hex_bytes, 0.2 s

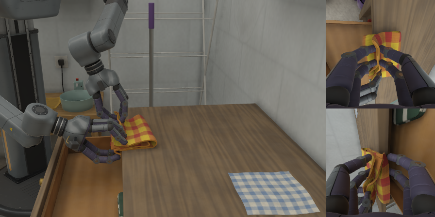R -137 535 987, 91 40 11, -40 92 -5, 38, tips 22 -31 176, 22 27 175, -22 26 175, -22 -30 176. L -143 475 1092, 39 92 4, 91 -40 11, 1, tips 22 2 176, 22 -18 177, -22 -17 176, -22 4 177. Camera 1314, 1 38 93, 100 -1 0

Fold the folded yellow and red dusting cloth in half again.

8007E47F6800800800BFF7FF7E880680080C800800822801800800800800800800800800800FFF800800800800800800800800800800800800
